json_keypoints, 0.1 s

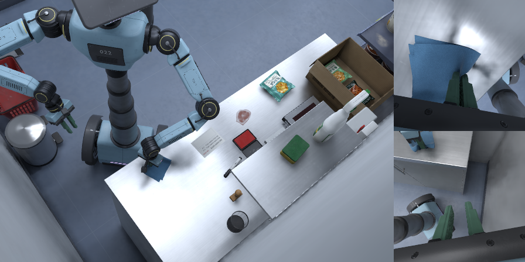R 343 -123 1134, 29 42 -86, 91 -41 11, 22. L 378 225 929, 0 0 -100, -40 -92 0, 3. Camera 1000 320 2644, -44 6 -90, -11 99 12
{"right": {"points": [308.4, -174.0, 1237.1, 324.2, -114.9, 1131.7, 362.4, -132.0, 1136.2]}, "left": {"points": [377.7, 225.1, 1049.5, 373.5, 214.8, 929.4, 382.6, 235.8, 929.5]}}

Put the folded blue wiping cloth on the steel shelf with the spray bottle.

{"left": {"points": [381.2, 233.4, 1071.7, 377.3, 223.9, 951.7, 385.9, 243.5, 951.8]}}
